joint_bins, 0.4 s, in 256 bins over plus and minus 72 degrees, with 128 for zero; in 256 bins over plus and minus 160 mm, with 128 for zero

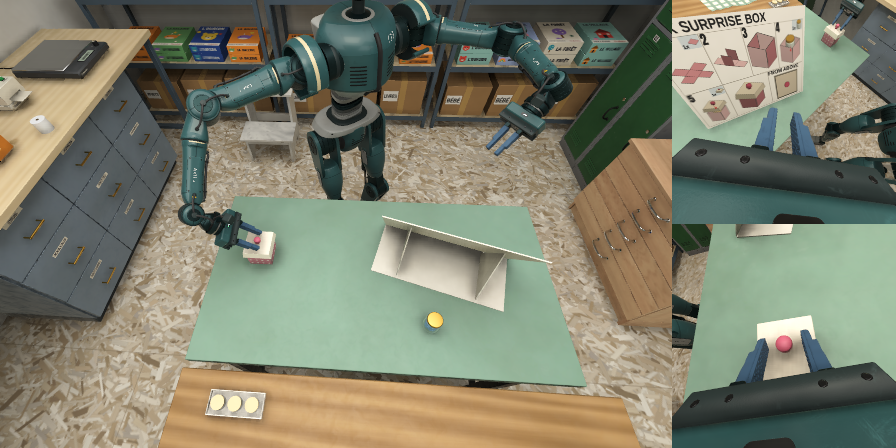R joints 41 93 -82 63 -16 70 -119, 320 -584 959, 38 60 -70, 84 -54 0, 46. L joints 92 41 -86 73 -46 69 -65, 563 117 1168, 1 -77 -64, -100 -1 -1, 20. Torso joints 493. Base. Camera 882 -616 1805, -47 28 -84, 54 84 -3

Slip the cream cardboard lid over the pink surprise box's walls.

129 133 132 120 126 142 129 123 128 128 128 128 128 128 128 47 128 128 128 128
